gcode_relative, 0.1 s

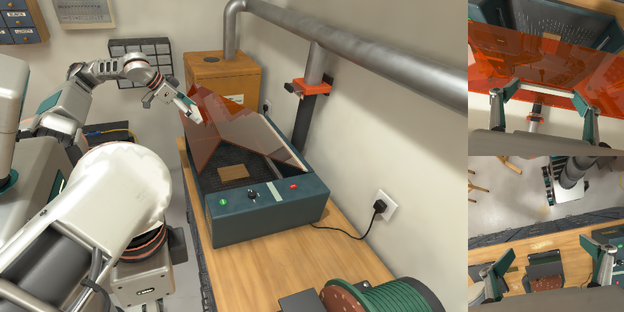R 337 -289 441, 0 0 -100, 0 100 0, 144. L 522 400 398, 70 0 -72, 0 100 0, 120. Camera 381 -484 877, 26 74 -62, 95 -30 3

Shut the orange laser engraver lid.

T1 G91 G1 X0.0 Y0.0 Z0.0 A0.0 B0.0 C0.0 S144.0
T2 G91 G1 X-5.9 Y-0.7 Z-22.3 A-0.1 B1.3 C0.0 S109.7
